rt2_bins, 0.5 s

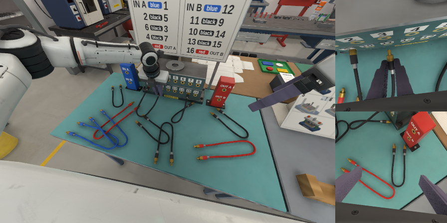R 446 -253 1106, 26 23 -94, 67 -75 0, 128. L 602 144 923, 29 -4 -96, -11 -99 0, 15. Base. Head 10 52. Camera 144 13 1356, 61 11 -79, 17 -98 0

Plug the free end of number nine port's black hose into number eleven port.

0 128 128 128 128 128 128 0 131 128 129 130 137 130 255 128 128 128 128 128
